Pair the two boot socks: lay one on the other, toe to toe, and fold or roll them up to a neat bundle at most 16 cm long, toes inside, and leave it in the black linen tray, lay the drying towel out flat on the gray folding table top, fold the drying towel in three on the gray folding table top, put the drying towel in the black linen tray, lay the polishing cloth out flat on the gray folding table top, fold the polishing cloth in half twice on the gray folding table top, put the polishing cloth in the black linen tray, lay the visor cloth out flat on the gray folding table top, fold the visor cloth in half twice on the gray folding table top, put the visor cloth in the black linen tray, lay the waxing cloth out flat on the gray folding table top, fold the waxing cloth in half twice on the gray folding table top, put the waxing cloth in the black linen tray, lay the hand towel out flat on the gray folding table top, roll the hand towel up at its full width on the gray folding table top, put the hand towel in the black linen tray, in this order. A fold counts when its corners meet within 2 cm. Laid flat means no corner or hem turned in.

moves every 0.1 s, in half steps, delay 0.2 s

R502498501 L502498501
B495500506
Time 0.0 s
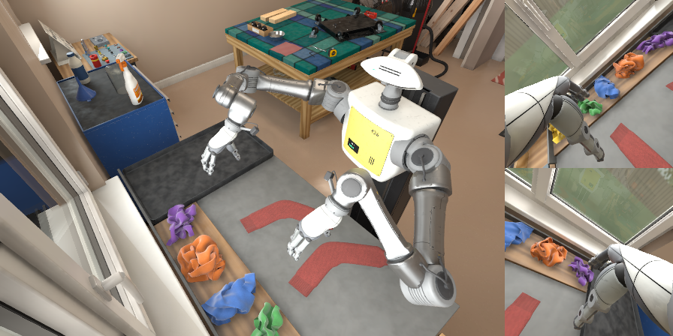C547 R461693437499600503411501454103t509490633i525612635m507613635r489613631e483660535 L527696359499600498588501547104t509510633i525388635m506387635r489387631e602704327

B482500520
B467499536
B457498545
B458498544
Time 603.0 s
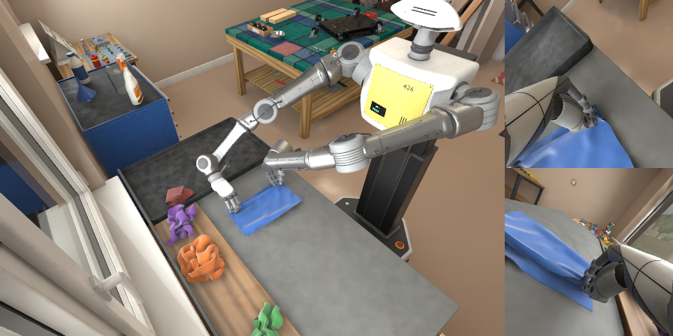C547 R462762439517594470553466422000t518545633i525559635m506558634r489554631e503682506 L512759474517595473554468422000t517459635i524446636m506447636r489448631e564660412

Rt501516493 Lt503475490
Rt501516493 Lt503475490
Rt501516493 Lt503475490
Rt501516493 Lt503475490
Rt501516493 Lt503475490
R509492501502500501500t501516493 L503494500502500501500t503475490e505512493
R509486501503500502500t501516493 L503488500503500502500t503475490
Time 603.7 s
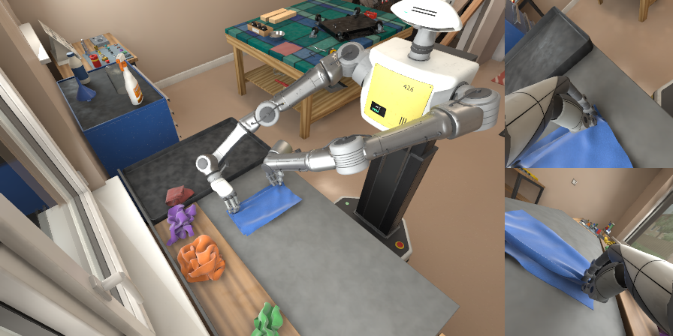C547 R462762439517594470553466422000t518545632i525559635m506558634r489554631e504685505 L512759474516595474554469422000t517459635i524446636m506447636r489448631e565662412

R509476501505500503500t501516493 L505480496503500502500t503475490e507506480
R510470500505500503500t501516493 L506472495505500503500t503475490
R511468495505500503500t501516493 L507470493507500505500t503475490
R510468492505500503500t501516493 L506472492507500505500t503475490
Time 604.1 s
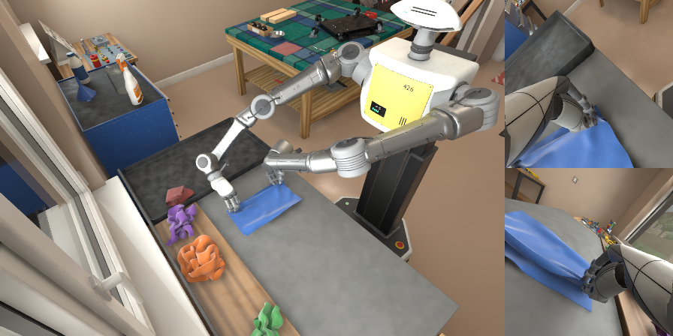C547 R462760439516595473553468421000t518545632i525559635m506558634r489554631e501678508 L512756474515596476554471421000t517459635i524446636m506447636r489448631e565662409

R509468494507500505500t501516493 L506472492507500505500t503475490
R509470494507500505500t501516493 L507472490505500503500t503475490
R510474492505500503500t501516493 L510474490505500503500t503475490
R512474489505500503500t501516493 L512474486505500503500t503475490
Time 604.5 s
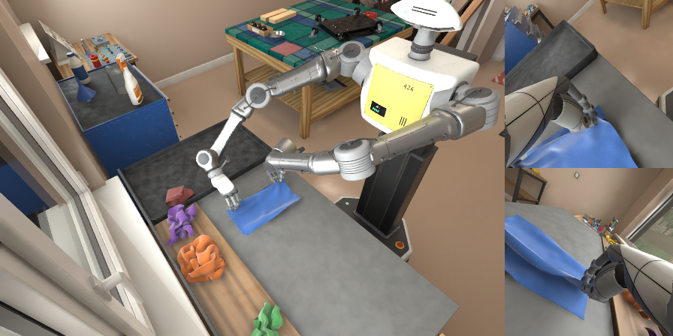C547 R463754438513596477554474420000t518545632i525559635m506558634r489554631e496668512 L513751472512597480555477420000t517459635i524446636m506447636r489448631e566658403

R512474486505500503500t501516494 L514476483506500502500t503475490
R514476483t501517494 L515478482506500502500t503475490
R514478483503500502500t501517493 L515480482t503475490e513500468
R513480485505500503500t501516493 L516478484503500502500t503475490
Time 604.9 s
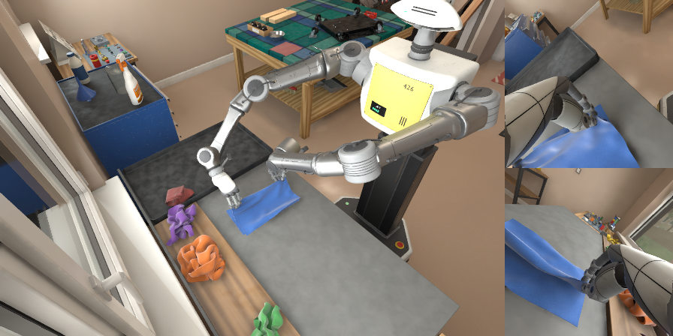C547 R465749436510597480555478419000t518545633i525559635m506558634r489554631e494660514 L515746470509598484556481419000t517459635i524446636m506447636r489448631e567654396

R512478486505500503500t501516493i498487495 L514478488505500503500t503475490
R512476486505500503500t501516493 L511478488505500503500t503475490
R510472490t501516493 L510474490505500503500t503475490
R510468492503500502500t501516493 L507468490t503475490
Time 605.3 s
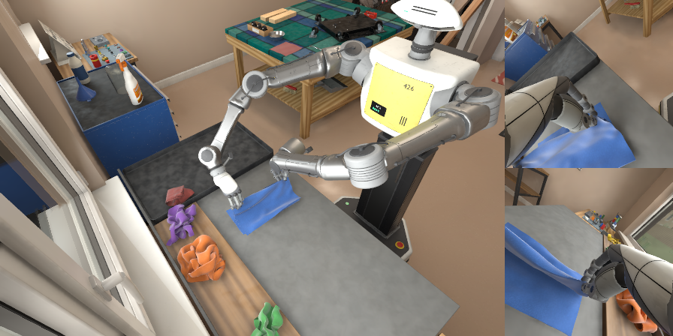C547 R466745432508598483555482419000t518545633i525559635m506558634r489554631e493655513 L517742466507599487556485418000t517459635i524446636m506447636r489448631e569652390

R508470496503500502500t501516493 L506468495504500501500t503475490
R505474496503500502500t501516493 L505472496504500501500t503475490
R504486501t501516493 L504486501t503475490
R499496504t501516493 L498498506t503475490
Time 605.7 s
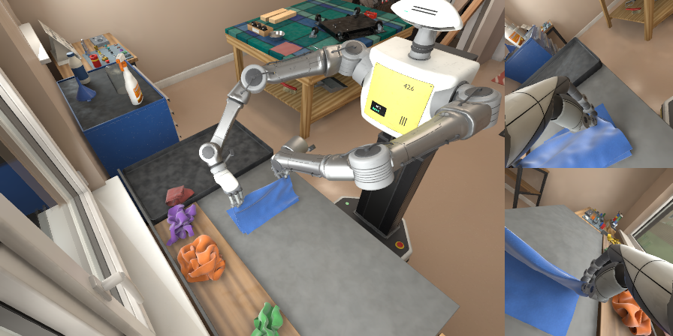C547 R467740431506599486555485418000t518545633i525559635m506558634r489554631e493649513 L518736465505599490556489418000t517459635i524446636m506447636r489448631e571648385

R495508514498500499500t501516493 L492510514497500498500t503475490
R492512519497500498500t501517493 L489514522t503475490
R491514520497500498500t501517493 L490516525496500499500t503475490
R492516519497500498500t501517493 L492516521496500499500t503475490
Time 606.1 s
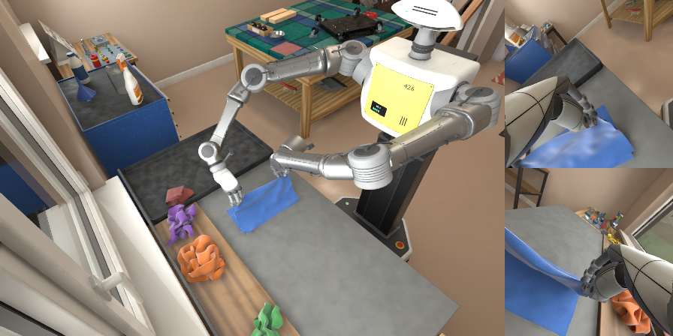C547 R466740433507599486555484418000t518545633i525558635m506558634r489554631e492648514 L517736467506599489556488418000t517459635i524446636m506447636r489448631e570648386

R493516517495500497500t501516493 L493518517494500498500t503475490
R494518515495500497500t501516493 L492518514t503475490
R494518515497500498500t501517493 L492518514497500498500t503475490
R495520514497500498500t501517493 L494520513495498497500t503475490
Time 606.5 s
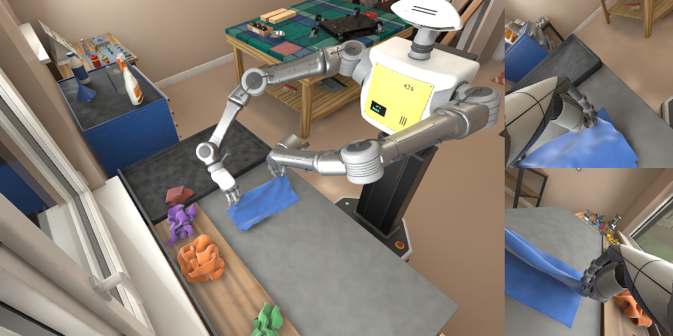C547 R464744436509598482555480419000t518545633i525558635m506558634r489554631e493654515 L514741471508599486556484419000t517459635i524446636m506447636r489448631e568651393

R495518514494500498500t501516493 L495520514495500497500t503475490
R498518513t501516493 L495520514496500499500t503475490
R496520512497500498500t501516493 L496520512496500499500t503475490
R498522510497500498500t501517493 L498522510496500499500t503475490e499530526
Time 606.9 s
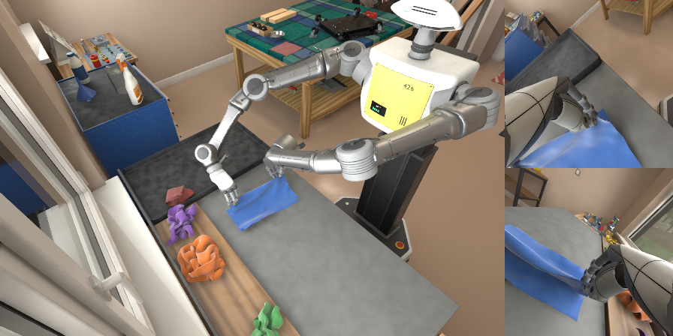C547 R462749439511597479555476420000t518545633i525558635m506558634r489554631e494660515 L512745474511598483555480419000t517459635i524446636m506447636r489448631e566655399

R496522509497500498500t501516493 L496522509496500499500t503475490
R498522510497500498500t501516493 L496522512497500498500t503475490e503538527
R499522509497502498500t501516493 L497522508497500498500t503475490
R501524508497500498500t501516493 L500524507496500499500t503475490e506538523
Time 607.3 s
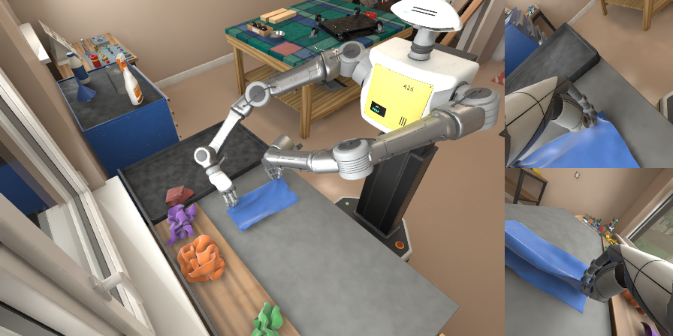C547 R460754441513596477554473420000t518545633i525558635m506558634r489554631e496667514 L510750476512597480555476420000t517459635i524446636m506447636r489448631e565660405

R501526506497500498500t501516493 L499524504494500498500t503475490
R504526505497500498500t501516493 L500524503t503475490e506536526
R512520501497500498500t501517493e536562459 L500520500496500499500t503475490
R514510498496500499500t501517493e513518478 L502516501t503475490
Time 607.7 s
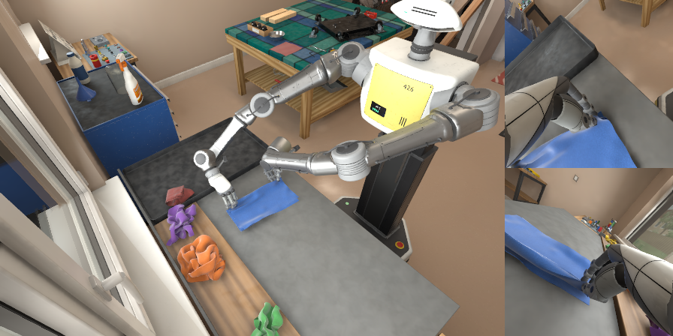C547 R459760443516595474553470421000t518545633i525558635m506558634r489554631e500677510 L510756478515596477554472421000t517459635i524446636m506447636r489448631e566667410

R505502503t501516493 Lt503475490
R505500503500500503500t501516493 L503502500t503475490
Rt501516493 Lt503475490
Rt501516494 Lt503475490
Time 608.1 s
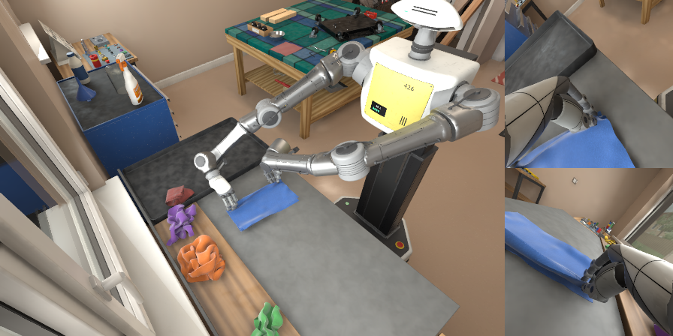C547 R459762443517594471553467422000t518545632i525558635m506558634r489554631e505684504 L509759478515596475554471421000t517459635i524446636m506447636r489448631e567670413

Rt501516494i497488495 Lt503476491
R508498503t501511495i498492496m500498499r500503500 L503498500t502481492i498509496m500504497r500497500
R507496505502500501500t499499499i499502499m500506500r499509500e494494505 L502498501502500501500t500495497i500497500m500493499r500488501
R505494506503500502500t497486501i500511500m500513501r500514500e493490510 L502496501t498509499i501485501m500486499r500483501
R505492506t497483502i500513500m500514501r500517500 L502494501502500501500t498513500i501483501m500481501r500482500
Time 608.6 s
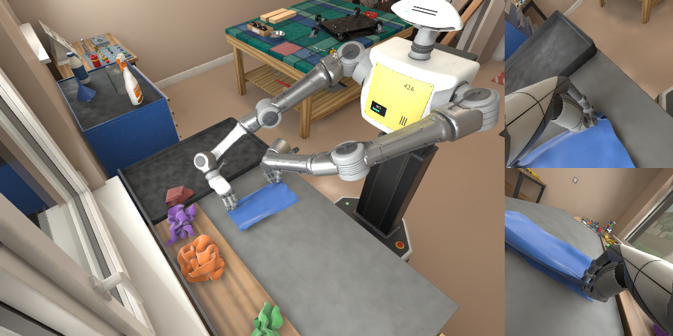C547 R459762443516595472553468422000t518545633i525559635m506558634r489554631e505684504 L509759478515596475554471421000t517459635i524446636m506447636r489448631e567670413

R505488506t497484502i500512500m500510501r500510500e496492509 L500492503503500502500t497515501i500482500m500485501
R508488506502500501500t499493501i500505500r500506500e493488510 L502492504t499507500i500493499m500493500
R508486506503500502500m500501500e494488508 L500492503
R508488506t500501500 L500492503502500501500
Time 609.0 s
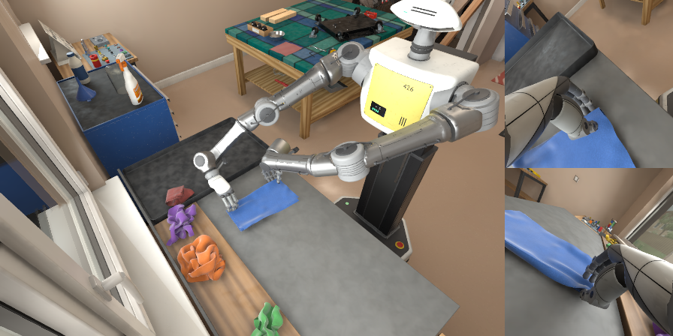C547 R458762443515595473554469421025t515530634i525571635m506572635r489572631e503682505 L509758478514596477555473421025t515469634i525429637m506429636r488428632e567670412

R507490505 L503494502i500501500
hold
hold
hold
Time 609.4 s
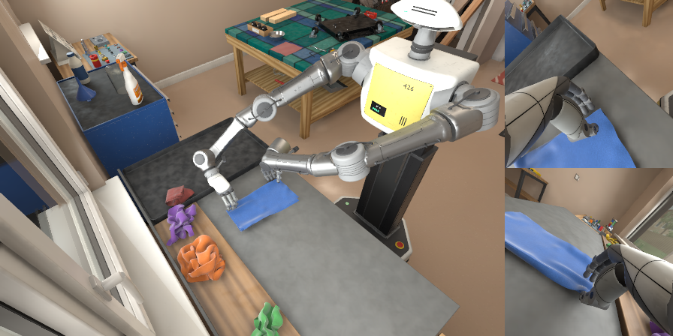C547 R458760444514596474554471421028t515529634i525573635m506573635r489573631e501679507 L508757479513597478555474420028t515471634i525427636m506427635r488427631e567669412

hold
hold
R508488503503502502500 L503490500503500502500
R508480503507502505500 L503482500507500505500
R507468500511500508500e477446523 L503474500511500508500
